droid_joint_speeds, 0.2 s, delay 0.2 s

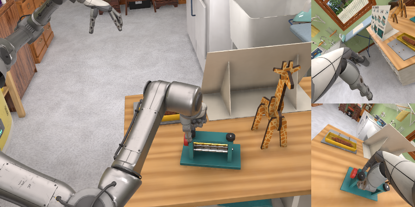R joints 58 42 -34 97 76 -78 -5, 704 -126 111, 0 3 -100, 50 86 3, 19, tips 14 26 134, 16 76 136, 7 47 79, -11 44 71. L joints 15 82 22 130 82 -96 40, 490 464 266, 0 0 -100, -100 0 0, 104, tips 9 10 133, 25 -112 135, 6 -113 135, -11 -113 131. Torso joints 642. Camera 510 -903 758, 10 83 -55, 98 -17 -8

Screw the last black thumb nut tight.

[0.22, -0.14, 0.02, -0.56, 0.56, -0.41, -1.16, 0.82, 0.000, 0.000, 0.000, 0.000, 0.000, 0.000, 0.000, 0.000, 0.000, 0.000, 0.000, 0.000, 0.00, 0.00, 0.00, 0.00, 0.00, 0.00, 0.00, 0.00, 0.000, 0.000, 0.000, 0.000, 0.000, 0.000, 0.000, 0.000, 0.000, 0.000, 0.000, 0.000, 0.000]
